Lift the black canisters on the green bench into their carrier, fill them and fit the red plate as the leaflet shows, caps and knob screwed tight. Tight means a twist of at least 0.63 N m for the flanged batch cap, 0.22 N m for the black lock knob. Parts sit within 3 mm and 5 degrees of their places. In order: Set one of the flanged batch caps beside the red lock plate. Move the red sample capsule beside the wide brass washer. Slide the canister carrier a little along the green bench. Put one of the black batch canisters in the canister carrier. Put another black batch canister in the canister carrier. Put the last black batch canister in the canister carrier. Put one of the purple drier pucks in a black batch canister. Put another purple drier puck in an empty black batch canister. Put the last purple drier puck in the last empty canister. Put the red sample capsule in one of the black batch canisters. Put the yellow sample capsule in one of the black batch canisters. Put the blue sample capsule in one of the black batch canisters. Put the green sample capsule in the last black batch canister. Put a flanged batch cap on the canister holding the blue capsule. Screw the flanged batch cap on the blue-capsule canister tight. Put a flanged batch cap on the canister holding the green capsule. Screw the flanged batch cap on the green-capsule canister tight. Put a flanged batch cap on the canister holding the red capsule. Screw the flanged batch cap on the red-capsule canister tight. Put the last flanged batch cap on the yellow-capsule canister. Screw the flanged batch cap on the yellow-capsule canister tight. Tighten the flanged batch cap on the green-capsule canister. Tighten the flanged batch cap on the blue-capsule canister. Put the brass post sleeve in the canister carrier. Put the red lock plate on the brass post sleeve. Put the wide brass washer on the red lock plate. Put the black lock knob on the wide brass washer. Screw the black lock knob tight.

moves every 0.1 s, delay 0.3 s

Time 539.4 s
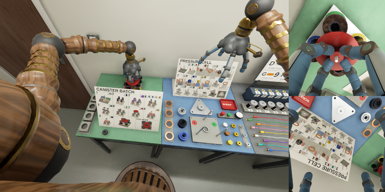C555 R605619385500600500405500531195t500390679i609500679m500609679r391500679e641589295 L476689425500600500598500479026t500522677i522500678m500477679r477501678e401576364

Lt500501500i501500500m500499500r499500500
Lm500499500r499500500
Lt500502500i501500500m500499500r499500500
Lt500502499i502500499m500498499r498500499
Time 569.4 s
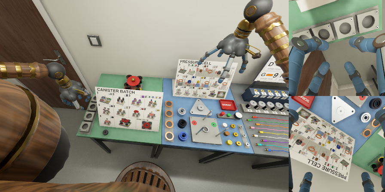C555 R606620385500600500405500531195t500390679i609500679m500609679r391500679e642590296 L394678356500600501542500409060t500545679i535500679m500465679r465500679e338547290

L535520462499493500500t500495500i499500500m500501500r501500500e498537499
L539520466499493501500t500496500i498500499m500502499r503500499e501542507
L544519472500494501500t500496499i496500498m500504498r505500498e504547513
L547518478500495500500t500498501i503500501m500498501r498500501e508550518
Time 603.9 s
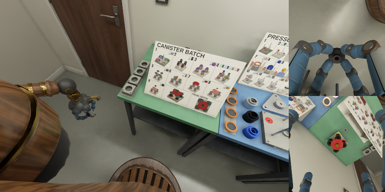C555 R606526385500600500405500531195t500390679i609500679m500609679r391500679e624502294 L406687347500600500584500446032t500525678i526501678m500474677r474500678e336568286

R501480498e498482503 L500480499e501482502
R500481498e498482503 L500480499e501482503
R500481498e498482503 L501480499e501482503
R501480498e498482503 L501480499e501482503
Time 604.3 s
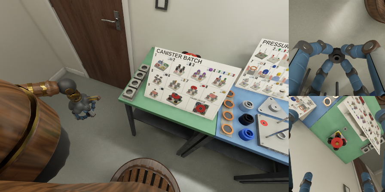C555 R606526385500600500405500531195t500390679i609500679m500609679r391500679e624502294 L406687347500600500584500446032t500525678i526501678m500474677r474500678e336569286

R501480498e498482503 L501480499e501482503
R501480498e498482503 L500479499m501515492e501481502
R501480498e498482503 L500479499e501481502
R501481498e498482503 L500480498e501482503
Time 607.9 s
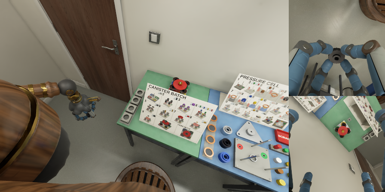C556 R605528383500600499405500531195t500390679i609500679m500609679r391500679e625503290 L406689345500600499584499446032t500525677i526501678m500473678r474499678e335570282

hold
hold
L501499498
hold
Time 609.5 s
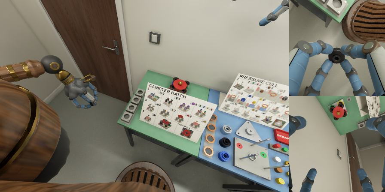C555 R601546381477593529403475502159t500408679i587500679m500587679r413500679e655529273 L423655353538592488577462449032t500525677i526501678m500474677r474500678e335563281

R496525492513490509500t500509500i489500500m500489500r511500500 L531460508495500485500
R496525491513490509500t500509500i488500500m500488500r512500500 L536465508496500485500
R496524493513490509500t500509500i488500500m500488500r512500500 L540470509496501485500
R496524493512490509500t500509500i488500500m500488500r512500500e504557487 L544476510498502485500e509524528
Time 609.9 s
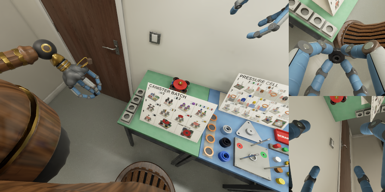C555 R598556379460581542408464482136t500418679i573500679m500573679r427500679e664550264 L434635357557580481566442452032t500525677i526501678m500474677r474500678e335566285

R495525494512491509500t500511500i488500500m500488500r512500500e500557487 L547481510500502485500e509526526
R495525493513491509500t500512500i487500500m500487500r513500500e496560488 L548485509501502485500e512531527
R495524493513490509500t500512500i487500500m500487500r513500500e492560489 L549489508501502486500e515532528
R495524493513490509500t500513500i487500500m500487500r513500500 L550491508501501487500t501492496i484498492m500516493e517531529
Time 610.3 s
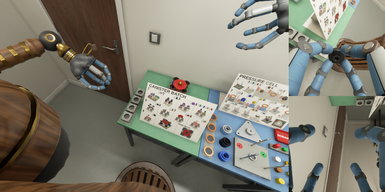C555 R595567377443566549418459461110t500430679i559500679m500559679r441500679e666576257 L453623361572566477551428454032t500525677i526501678m500474677r474500678e339575296

R495525493513491508500t500513500i488500500m500488500r512500500 L550491508501501488500e519529530
R495525494512491508500t500513499i494500499m500494499r506500499 L550491508502501489500e522529531
R495525494512490508500t500513499i496500499m500496499r504500499 L550491508502501489500e524527531
R495525494513490509500t500503499i493500498m500493498r507500498 L550492508501501488500e527527531
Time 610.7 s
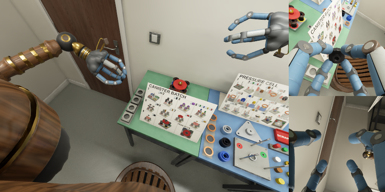C555 R592578375428547551431459441078t500446679i544500679m500544679r456500679e661602251 L475618365582551475535420452032t500525677i526501678m500474677r474500678e346587309

R495525494513490509500t500508497i484500494m500483494r517500494 L550492508501501488500e529528530
R495523495512490508500t500503500i500500501m500500501r500500501 L550492508501501489500e532528530
R495520496512490508500t500505499i497500499m500497499r503500499 L550492509501501489500e534528529
R496515497512491508500t500509497i491500496m500491496r509500496 L550492509502501489500e537528527
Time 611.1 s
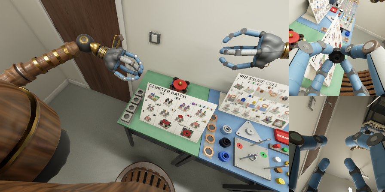C555 R589588372416527547446465424058t500458678i535500678m500536678r465500678e650625249 L497614369589537473520416450032t500525677i526501678m500474678r474500678e357598322

R497511497511492507500t500500501i505500501m500506501r494500501 L550492508502501489500e539527525
R495510497509493505500i509500503m500509503r491500503 L550491508501501488500e542527524
R492513498507494504500t500495503 L550492508501501488500e544527522
R484514500504496503500 L550492508501500489500e546526520
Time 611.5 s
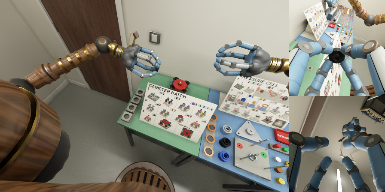C555 R587596371408508538461475411039t500467676i526500675m500526675r474500675e640637251 L519610374593523471505415448032t500525677i526501678m500474678r474500678e372609334

R476514503 L549492508501500490500e546523518
R471509505 L542493506501500491500e543520514
R469504507 L533494504501500492500e535516509
R469501507 L518496502500500495500
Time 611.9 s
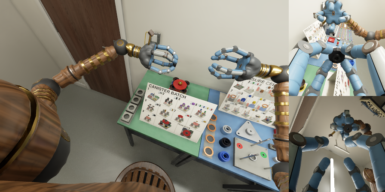C555 R581602371405500531469481407055t500462679i537500679m500537679r463500679e633642253 L541606378595508469490416447032t500525677i526501678m500474678r474500678e391619343

R473499506
R483499503
R494499500
hold
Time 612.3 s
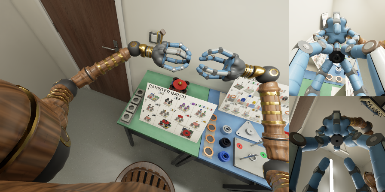C555 R568604374405500531470481407056t500462679i538500679m500537679r463500679e629644257 L553604380595500468482417447032t500525677i526501678m500474678r474500678e400623345

Lt501492496m501517491
hold
hold
R499499500
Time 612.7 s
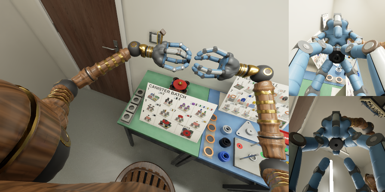C555 R566604375405500531469481407056t500462679i538500679m500537679r463500679e629645257 L553604380595500468482417447032t500525677i526501678m500474678r474500678e401623345

L500499499
hold
R500499499
hold
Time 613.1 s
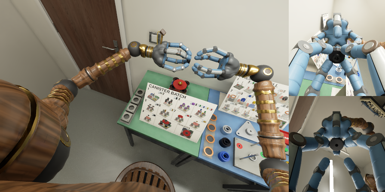C555 R566604376405500531469481407056t500462679i538500679m500537679r463500679e629644257 L553604380595500468482417447032t500525677i526501678m500474678r474500678e401623345

hold
R493500501t500501500i499500500m500499500r501500500
R486500504t500505498i493500498m500493498r507500498e499499507
R485500504t500502500i498500500m500498500r502500500e499498507
R488500503t500503499i496500499m500496499r504500499e498499506
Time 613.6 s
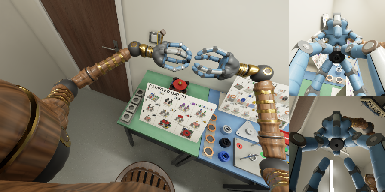C555 R565604376405500531469481407055t500462679i537500679m500537679r463500679e629645258 L553604380595500468482417447032t500525677i526501678m500474678r474500678e401623345

R489500502t500507497i490500496m500490496r510500496e497500506
R490499501t500501500i499500500m500499500r501500500e498500505
R494499500t500502500i496500499m500496499r504500499 Lt501492496i483499491r513499494
Rt500496503i506500503m500507503r493500503
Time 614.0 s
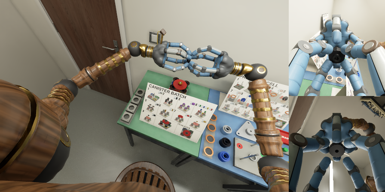C555 R559604378405500531469481407044t500468677i531500677m500531677r469500677e628644260 L553604380595500468482417447032t500525677i526501678m500474678r474500678e401623345

Ri505500502m500505502r495500502
R500499499t500497501
Rt500503500i499500501m500499501r501500501
Rt500509499i492500500m500492500r508500500
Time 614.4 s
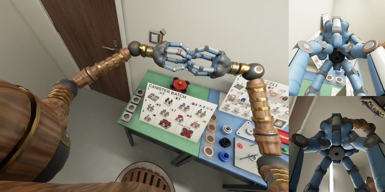C555 R558604379405500531469481407047t500466679i532500678m500533678r467500678e628644260 L553604380595500468482417447032t500525678i526501677m500474677r474500678e401623345

Rt500512500i488500500m500488500r512500500 Lt501492497
Rt500502499i496500498m500496498r504500498
Rt500503497i493500496m500493496r507500496
R499499498t500507495i490500494m500489494r510500494
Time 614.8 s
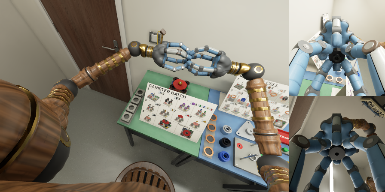C555 R558604379405500531469481407035t500473679i528500679m500528679r472500679e628644260 L553604380595500468482417447032t500526678i526501677m500474677r474500678e401623345

Rt500507497m500490496
Ri491500496r509500496
Rm500492496
hold
Lt501492496i483498492m500516492
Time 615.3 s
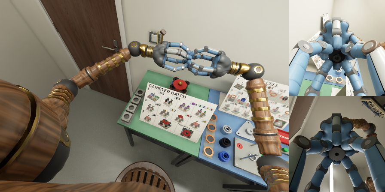C555 R558604379405500531469481407033t500474678i526500678m500526678r474500678e628644260 L554604380595500468482417447032t500526678i526501678m500474677r474500678e401623346

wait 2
Rt500510495i486500493m500486493r514500493 Lt501490494i482497490m501518490r516499492
Rt500512494i483500492m500484492r517500492 Lt501492496i486498493m500514493r512499494
Rm500483492 Lt500497499i495499498m500505498r504500498
Lt500501500i501500500m500499500r499500500
R500499498501500500500i483500491 Lt500501500i501500500m500499500r499500500
Lt500502500i502500500m500498500r498500500
Lt500502500i502500500m500498500r498500500
Lt500507500i506500500m500494500r494500500
Lt500509500i509499500m500492500r492500500
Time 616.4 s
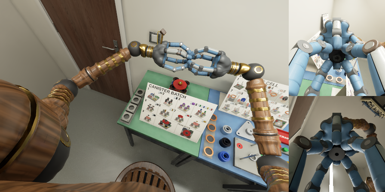C555 R558604379405500531469481407032t500474678i526500677m500526678r474500678e627645260 L553604380595500468482417447036t500528678i528501678m500472678r472500678e401623345

Lm500493501
Li505499501
Lm500498501r498500501
hold
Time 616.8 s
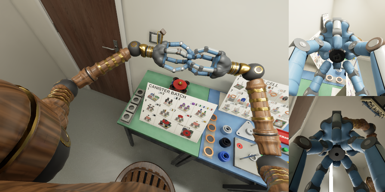C555 R558604379405500531469481407032t500474678i526500677m500526678r474500678e627645260 L553604380595500468482417447052t500536678i535500678m500465678r465500678e401623345

L498500499t500502500i503500500m500497500r497500500
L489500502
L479499505i502500500r498500500
L473499507
R499499499 L473499507e489499494
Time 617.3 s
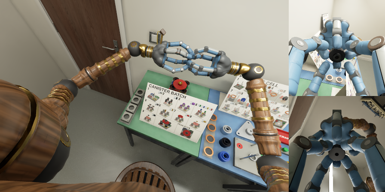C555 R558604379405500531469481407032t500474678i526500677m500526678r474500678e627645260 L551604381595500468482417447058t500539678i539500679m500461679r461500679e399623345

L483499504e494497498
L495499501e500498501
hold
hold
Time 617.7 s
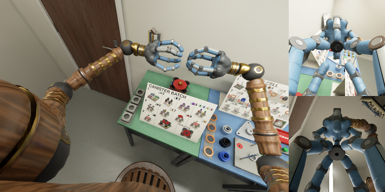C555 R558604379405500531469481407032t500474678i526500677m500526678r474500678e628645260 L541604384595499469482417447059t500539678i540500679m500461679r460500679e395624341

Rt500512494i484499492
hold
R499499498
L500499498
